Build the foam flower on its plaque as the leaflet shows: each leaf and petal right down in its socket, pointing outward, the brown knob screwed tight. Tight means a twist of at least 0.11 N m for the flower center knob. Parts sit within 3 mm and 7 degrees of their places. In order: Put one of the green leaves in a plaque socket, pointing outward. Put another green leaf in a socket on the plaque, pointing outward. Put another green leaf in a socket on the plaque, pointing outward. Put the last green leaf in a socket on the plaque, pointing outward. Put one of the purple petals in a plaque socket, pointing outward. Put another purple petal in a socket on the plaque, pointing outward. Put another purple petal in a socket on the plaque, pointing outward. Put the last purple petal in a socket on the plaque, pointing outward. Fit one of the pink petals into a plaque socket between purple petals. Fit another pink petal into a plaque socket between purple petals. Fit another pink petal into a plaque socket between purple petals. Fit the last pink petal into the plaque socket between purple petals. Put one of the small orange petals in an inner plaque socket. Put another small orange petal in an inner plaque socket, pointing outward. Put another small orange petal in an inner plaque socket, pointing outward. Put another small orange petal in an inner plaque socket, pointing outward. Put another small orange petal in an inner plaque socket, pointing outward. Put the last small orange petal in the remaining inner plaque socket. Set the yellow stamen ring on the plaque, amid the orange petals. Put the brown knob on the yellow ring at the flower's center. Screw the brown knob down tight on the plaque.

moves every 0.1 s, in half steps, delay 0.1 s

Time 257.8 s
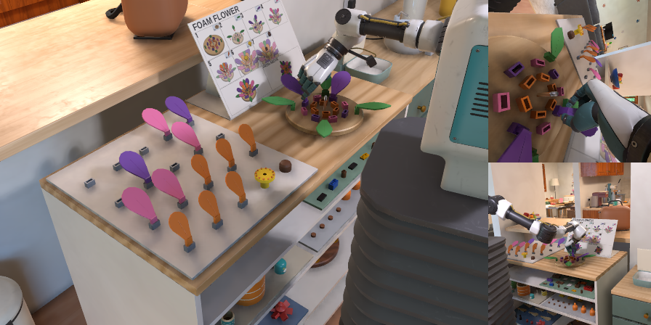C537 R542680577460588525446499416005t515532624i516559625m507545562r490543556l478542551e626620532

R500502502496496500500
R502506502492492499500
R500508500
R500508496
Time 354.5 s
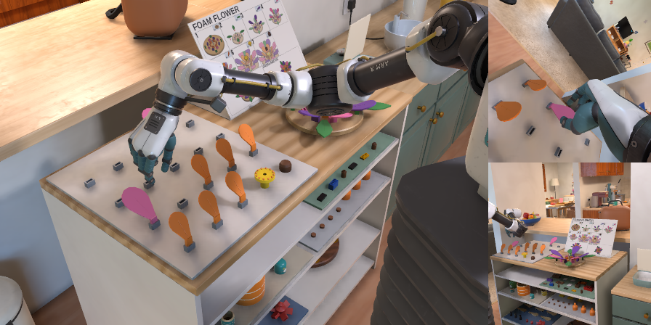C537 R450659455489598514447506415016t515526624i515569626m507543574r490540566l478539560e543627484

R478516470504520520500
R482542476503516516500
R491562485501508508500
R499568494500504504500
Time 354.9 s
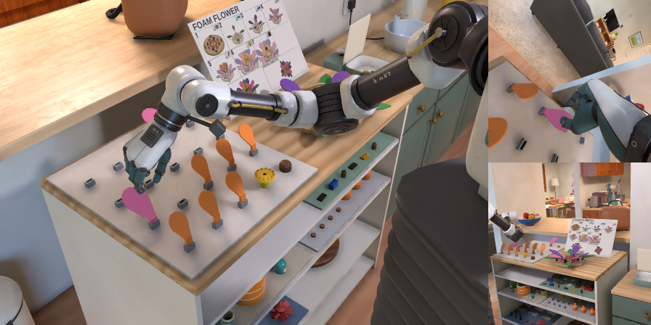C537 R446664451480596518438501422016t515526624i515569626m507543574r490540566l478539560e545635478

R502558498
R502544498
R502532500
R502516498
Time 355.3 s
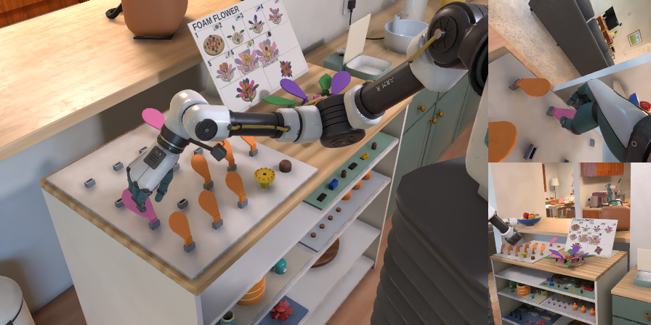C537 R446676450479596518437500423016t515526624i515569626m507543574r490540566l478539560e547640473

hold
hold
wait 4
R500494498
hold
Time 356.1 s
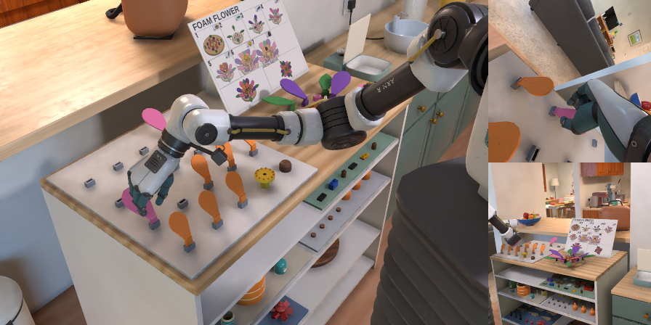C537 R446677450479596518437500423016t515526624i515569626m507543574r490540566l478539560e548640472

R500496498
hold
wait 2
R500506498
R500518496
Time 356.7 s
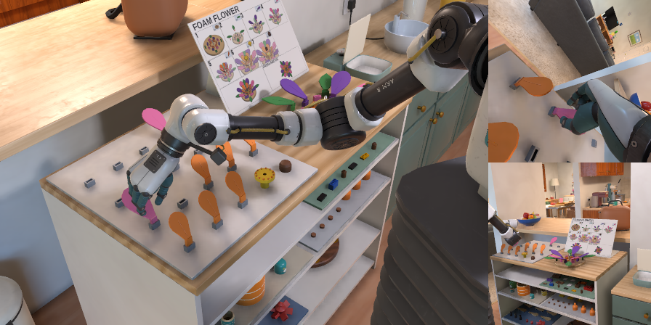C537 R445677450479596518437500423016t515526624i515569626m507543574r490540566l478539560e548640472

R500526498
R500528498
R500524500500502500500
R500518498
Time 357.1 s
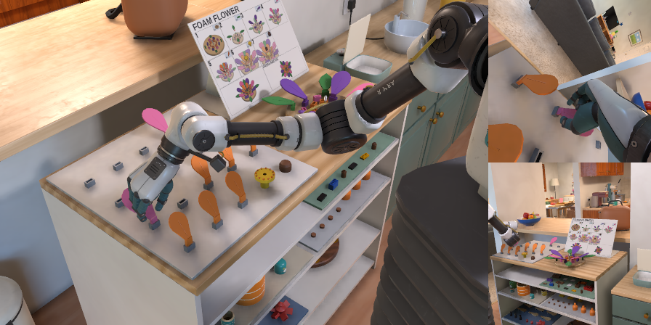C537 R445682450479596518437500422016t515526624i515569626m507543574r490540566l478539560e548642470

R502510498
R502504498
hold
hold
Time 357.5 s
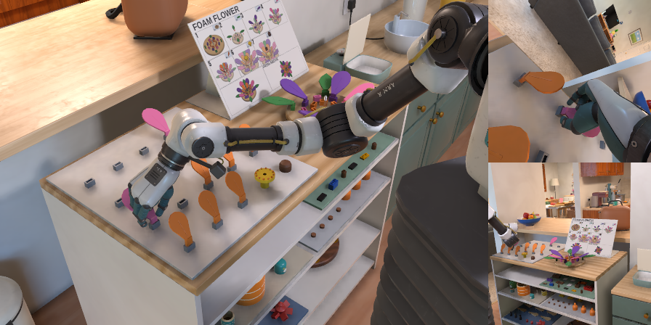C537 R445685450479596518436500423016t515526624i515569626m507543574r490540566l478539560e548643469

hold
Rt500505500i500494500
hold
Rt500505500i501493500
Rt500504500i501493500
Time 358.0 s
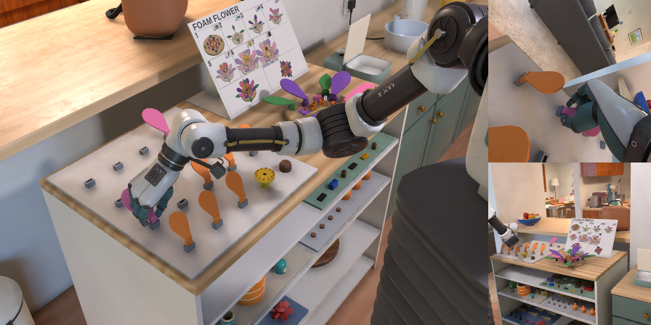C537 R445685450479596518436500423009t515529624i515564626m507543574r490540566l478539560e548643469

Rt500504500i501494500
Rt500499500
Rt500506498i501493497
Rt501512496i502488495m500500497r500500497l501500497
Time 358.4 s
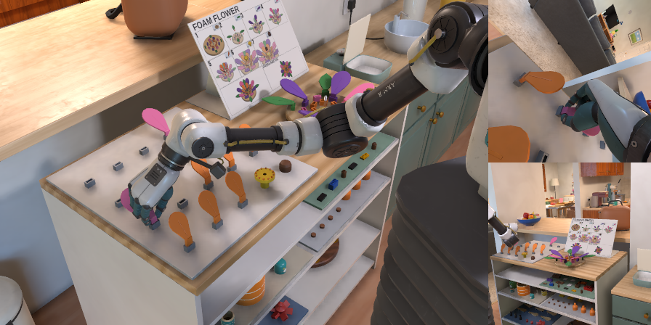C537 R445685450479596518436500423006t515530625i516560626m507543574r490540566l478539560e548643469

Rt501519494i502485494
Rt501515496i502488496m500500497r500500497
Rt501508498i501494498m500500497r500500497l501501497
Ri501493498m500500497
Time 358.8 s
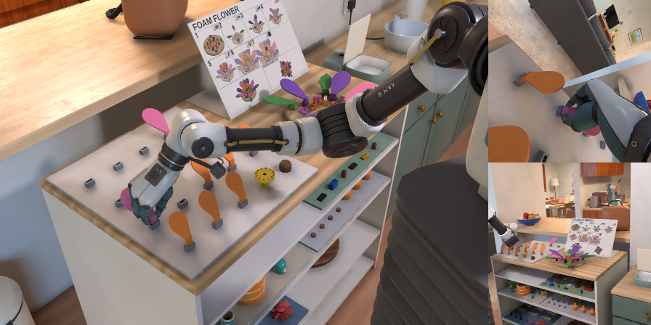C537 R445685450479596518436500423004t515533624i516558625m507543571r490540563l479539557e548643469

R502494498m500500497r500500497
R502490498m500500497r500500497l500500498
R502486498
R502482498m500500497r500501497l500500498
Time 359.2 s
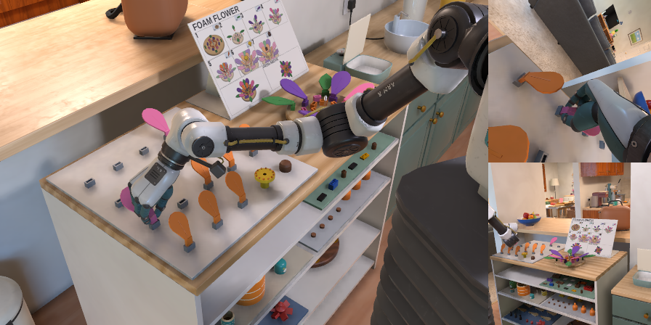C537 R445685450479596518436500423004t515532624i516559625m507544567r490540560l479540554e548643469

R502480498
R502476498
R502474498m500501498r500501499l500501499
R502470498
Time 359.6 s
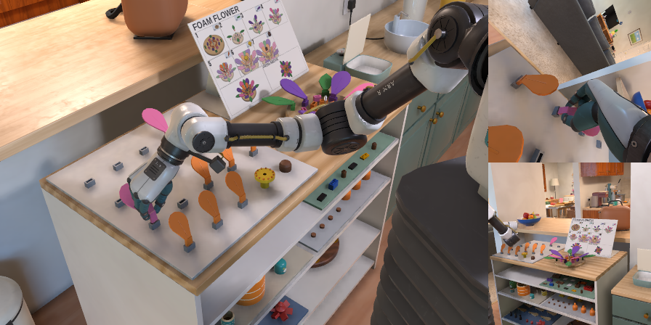C537 R445682450479596518436500423004t515532624i516559626m507544565r490541557l479540552e548642470

R502468498
R500464498r499502499l500501500
R500456500500498500500
R502446504502496500500
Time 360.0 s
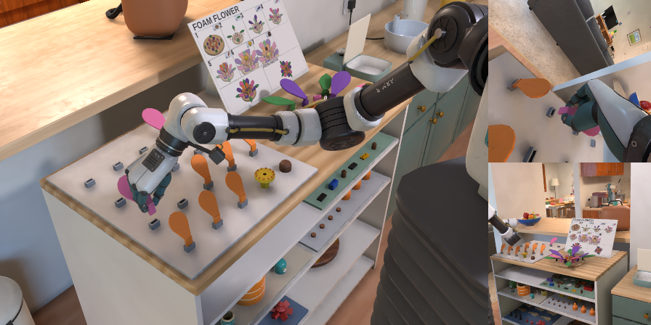C537 R445675450479596518436500423005t515532624i516559626m507545563r490543556l478541551e547640472

R503436514504494498500
R502434524506490497500
R501446532509486493500
R503464536509484491500
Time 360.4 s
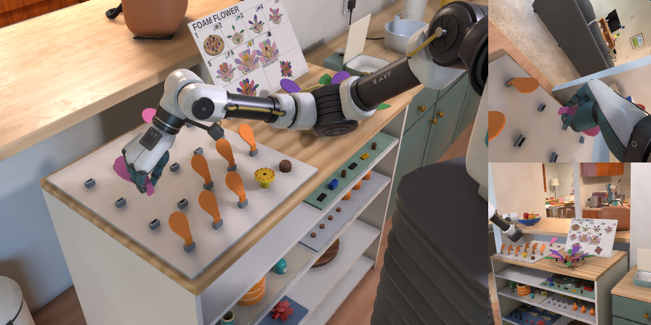C537 R445663454479596520441503420005t515532624i516559626m507545563r490543556l478542551e544635477

R501478534507486493500
R502486530504488494500
R502492518502492496500
R503494506
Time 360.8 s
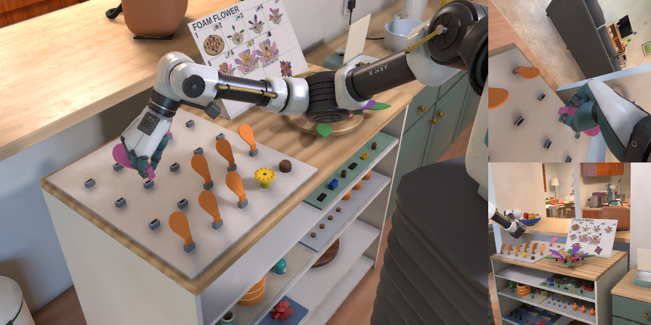C537 R445660461482596522449510415005t515532624i516559626m507545563r490543556l478542551e541629480

hold
hold
hold
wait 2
B500498494
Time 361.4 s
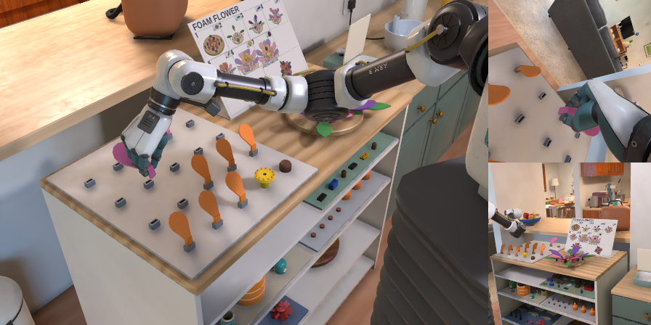C537 R445660461482596522449510414005t515532624i516559626m507545563r490543556l478542551e540629481

B499496484
B499493473
B498490462
B498486451
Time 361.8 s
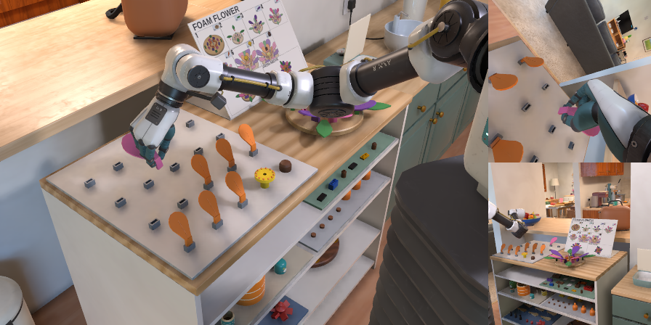C537 R449660472483596523444510418005t515532624i516559626m507545563r490543556l478542551e544629485

B497484442
B497482435
B496481429
B496480423
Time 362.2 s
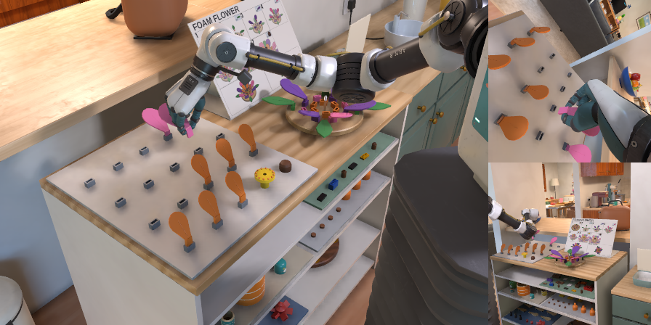C537 R462660501487596525433510427005t515532624i516559626m507545563r490543556l478542551e559628501

B495480422
B495479422
B496479423
B496480425
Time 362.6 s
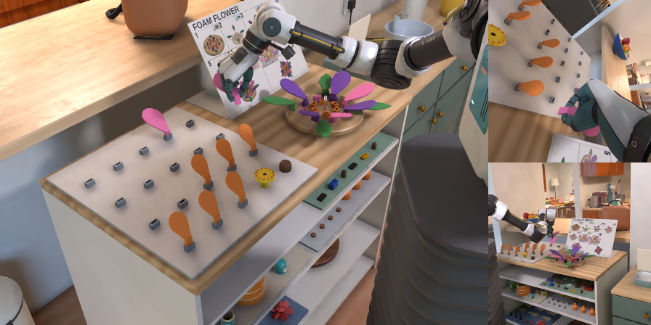C537 R494660545494596528416510447005t515532624i516559625m507545563r490543556l478542551e585629517

B496481429
B497483436
B497485443
B498488453
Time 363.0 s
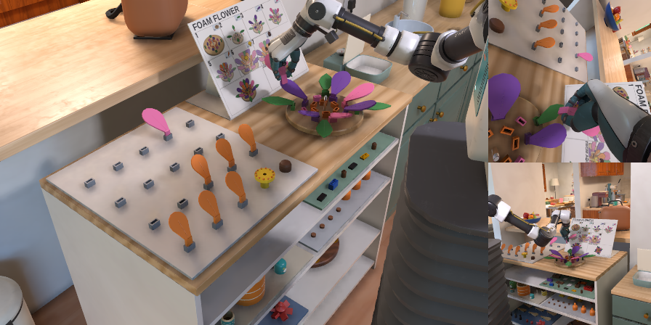C537 R523660570499596528408510463005t515532624i516559625m507545563r490543556l478542551e611629527

B498490462
B499493474
B499496485
hold
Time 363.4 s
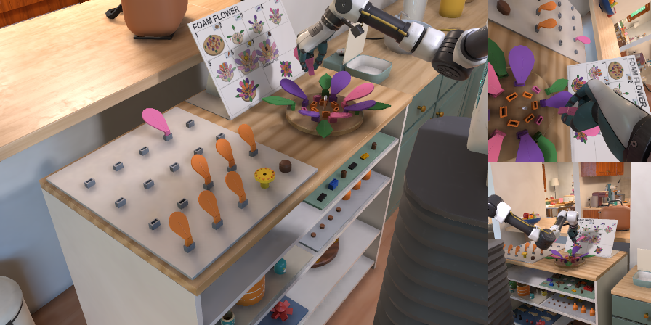C537 R545660583502596528404510475005t515532624i516559625m507545563r490543556l478542551e626629529

hold
hold
hold
hold
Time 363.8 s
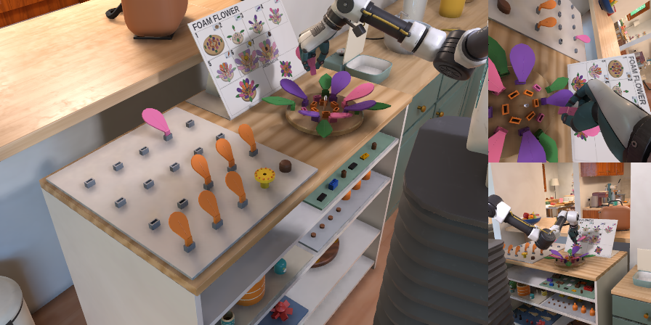C537 R545660583503596528404510475005t515532624i516559625m507545563r490543556l478542551e627629530

hold
hold
hold
R510480503496500502500
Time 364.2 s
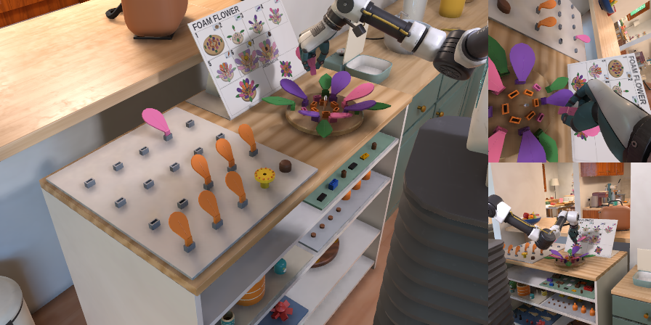C537 R545660583503596528404510475005t515532624i516559625m507545563r490543556l478542551e627629530

R521470512492500503500
R527490518490500505500t500508498i501491497
R525526518487500507500t500507498i501492497
R515556511490500505500
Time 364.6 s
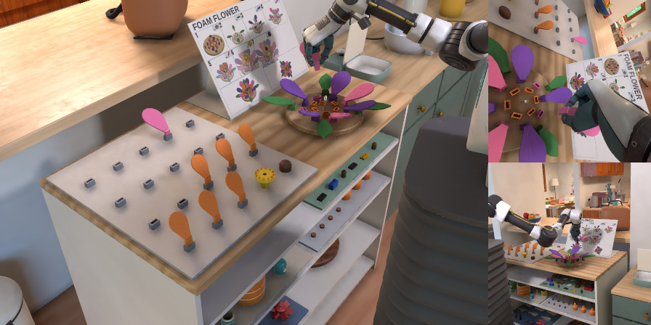C537 R549658585500597523403506475005t515532624i516559625m507545563r490543556l478542551e630624533

R507566507494500501500
R500564500
R498554496
R500540496
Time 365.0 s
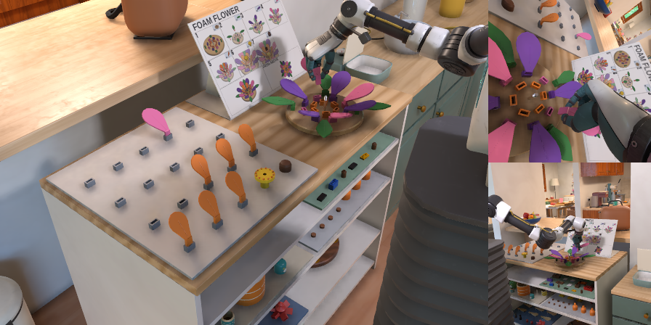C537 R550671587499598518403504474005t515532624i516558625m507545563r490543556l478542551e630627531

R500528496
R500512496
R500502496
hold
